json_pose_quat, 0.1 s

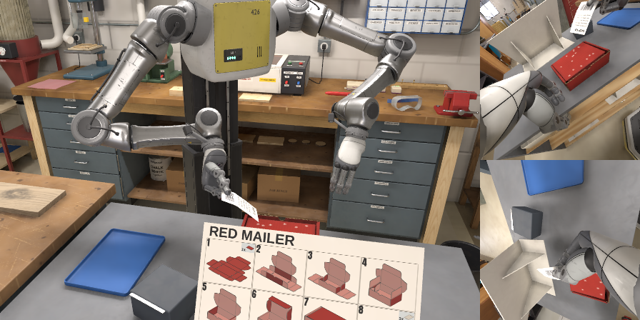R 471 -285 1038, 99 -6 -13, -14 -26 -96, 0, tips 17 42 134, 18 53 135, 7 49 67, -11 47 60. L 518 80 978, -16 -1 -99, -60 80 9, 35, tips 14 -25 134, 25 -76 136, 6 -77 135, -11 -77 131. Base. Camera 1245 -740 1568, -76 49 -43, 54 84 -1
{"right": {"position": [0.471, -0.285, 1.038], "rotation": [0.382, -0.584, 0.474, -0.537], "gripper": 0.000, "thumb": [0.017, 0.042, 0.134], "index": [0.018, 0.053, 0.135], "middle": [0.007, 0.049, 0.067], "ring": [-0.011, 0.047, 0.060]}, "left": {"position": [0.518, 0.080, 0.978], "rotation": [0.076, 0.319, -0.945, -0.021], "gripper": 0.035, "thumb": [0.014, -0.025, 0.134], "index": [0.025, -0.076, 0.136], "middle": [0.006, -0.077, 0.135], "ring": [-0.011, -0.077, 0.131]}, "base": [0.000, 0.000, 0.000]}

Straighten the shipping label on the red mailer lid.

{"right": {"position": [0.479, -0.253, 1.026], "rotation": [0.363, -0.561, 0.504, -0.547], "thumb": [0.020, 0.064, 0.126], "index": [0.022, 0.034, 0.126], "middle": [0.007, 0.049, 0.068]}, "left": {"position": [0.528, 0.074, 0.982], "rotation": [0.075, 0.243, -0.967, -0.027], "middle": [0.006, -0.076, 0.135], "ring": [-0.011, -0.076, 0.132]}}
